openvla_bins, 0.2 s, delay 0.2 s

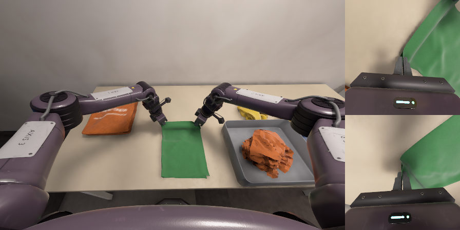R 149 54 760, -24 53 81, -51 64 -57, 3. L -57 48 766, 23 53 81, 52 64 -57, 2. Base. Head 0 50. Camera 681, 0 -64 -77

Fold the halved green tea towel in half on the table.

128 133 110 140 111 123 3 128 133 111 142 146 135 3 128 128 128 128 128
